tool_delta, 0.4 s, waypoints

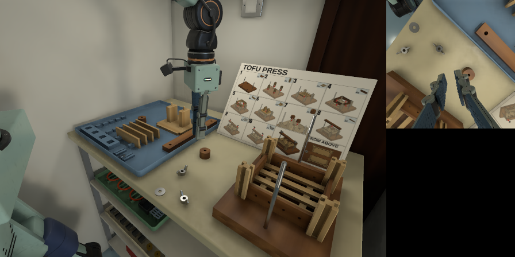R 20 251 476, 0 100 0, -31 0 95, 19. Base. Camera 382, 1 46 89, 100 -2 0

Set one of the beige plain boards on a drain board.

R583585500500500550500 B500500500
